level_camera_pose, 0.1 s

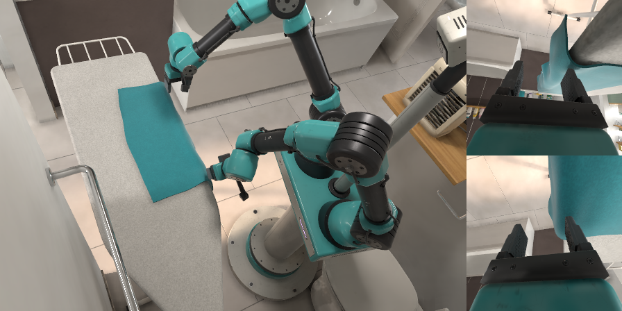R -20 1017 951, -1 100 0, -90 -1 -44, 68. L 156 1021 594, -21 88 42, -90 0 -44, 68. Camera 1939, 16 83 53, 98 -19 0
R495754488499600500410499456068 L539755399479588542410500456068

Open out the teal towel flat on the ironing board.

R489747486499600500410499456068 L534749396481590538410500456068
